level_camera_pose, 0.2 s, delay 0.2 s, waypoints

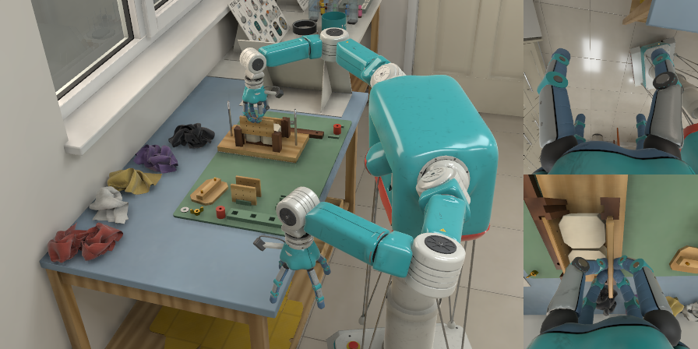R -81 1071 1889, -1 100 0, -91 -1 -42, 8, tips 0 -11 122, 10 0 122, 0 10 123, -12 0 122. L 28 1006 1024, 0 100 0, -54 0 84, 126, tips 0 73 123, 73 0 123, 0 -73 123, -73 0 123. Base. Camera 1224, -3 57 82, 100 6 0
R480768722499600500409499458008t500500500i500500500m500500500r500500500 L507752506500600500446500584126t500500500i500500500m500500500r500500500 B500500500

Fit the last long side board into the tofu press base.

R480770722499600500409499458000t499513492i481498487m497481488r521498485 L507751506500600500446500584126
